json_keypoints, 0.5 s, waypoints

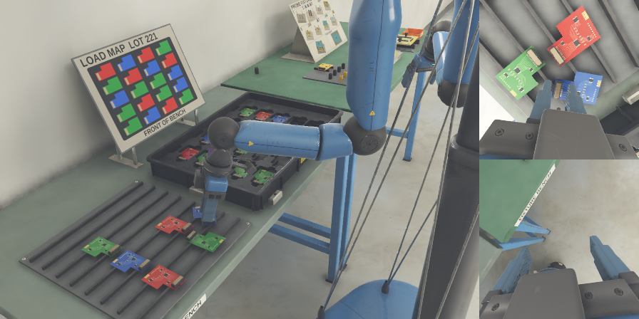R 341 -474 114, 39 -20 -90, -45 -89 0, 94. L 287 499 45, 12 22 -97, 88 -48 0, 25. Base. Camera -486 962 729, 69 -51 -51, -62 -79 -4
{"right": {"points": [294.3, -450.1, 222.1, 366.7, -422.9, 114.1, 315.2, -524.6, 114.2]}, "left": {"points": [272.1, 471.8, 160.6, 306.6, 488.0, 44.6, 267.0, 509.5, 44.5]}, "base": [0.0, 0.0, 0.000]}

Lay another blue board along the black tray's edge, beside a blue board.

{"right": {"points": [294.5, -449.9, 222.2, 366.9, -422.7, 114.1, 315.4, -524.5, 114.2]}, "left": {"points": [271.7, 471.7, 146.4, 295.5, 494.1, 30.5, 277.9, 503.7, 30.5]}, "base": [-0.1, -0.1, 0.000]}
